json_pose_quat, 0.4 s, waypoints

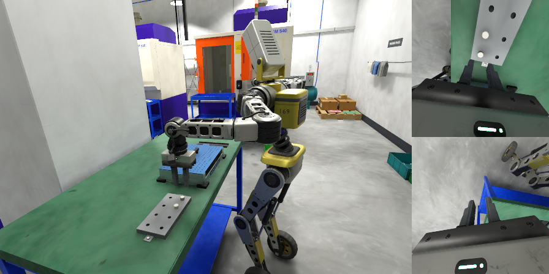R 300 -385 147, 0 0 -100, -68 73 0, 24. L 125 586 84, 0 -1 -100, 95 32 0, 30. Base. Camera -376 1051 478, 60 -74 -32, -79 -61 -5
{"right": {"position": [0.300, -0.385, 0.147], "rotation": [0.001, -0.366, 0.931, 0.001], "gripper": 0.024}, "left": {"position": [0.125, 0.586, 0.084], "rotation": [0.004, 0.584, 0.812, -0.003], "gripper": 0.030}, "base": [0.000, 0.000, 0.000]}

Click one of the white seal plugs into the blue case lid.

{"left": {"position": [0.122, 0.592, 0.031], "rotation": [0.001, 0.584, 0.812, 0.001]}}
